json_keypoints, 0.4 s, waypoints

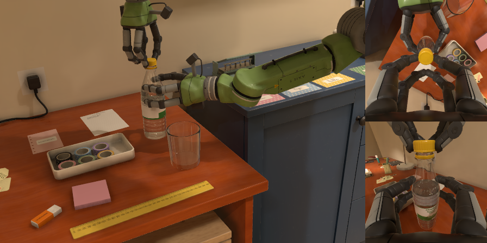R 637 -22 136, 99 0 -10, 0 -100 0, 38, tips 18 -28 145, 18 26 145, -18 33 146, -18 -35 145. L 656 -23 217, 0 0 -100, 13 99 0, 24, tips 18 19 145, 18 -21 145, -18 -5 145, -18 4 145. Camera 200 905 546, 32 -84 -44, -94 -33 -6
{"right": {"points": [517.6, -21.7, 148.4, 637.1, 7.1, 135.8, 636.9, -51.1, 135.8], "thumb": [18.4, -28.0, 145.4], "index": [18.4, 26.2, 145.4], "middle": [-18.4, 33.0, 145.7], "ring": [-18.4, -35.0, 145.4]}, "left": {"points": [656.0, -22.7, 336.9, 658.7, -1.5, 216.8, 652.9, -44.9, 217.0], "thumb": [18.5, 19.0, 144.9], "index": [18.4, -20.8, 145.4], "middle": [-18.4, -4.7, 144.8], "ring": [-18.4, 4.5, 144.9]}}

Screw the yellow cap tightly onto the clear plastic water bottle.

{"right": {"points": [517.2, -22.3, 145.4, 636.5, -0.8, 132.4, 636.4, -44.3, 132.4], "thumb": [18.2, 1.0, 133.9], "index": [19.4, -14.8, 125.4], "middle": [-17.4, -10.8, 125.9], "ring": [-17.4, 9.0, 128.4]}, "left": {"points": [647.1, -37.3, 334.7, 659.2, -30.0, 214.7, 634.6, -44.8, 214.7], "thumb": [18.4, -10.1, 129.9], "index": [18.4, 21.1, 120.9], "middle": [-18.4, 33.3, 115.8], "ring": [-18.4, -33.8, 114.6]}}
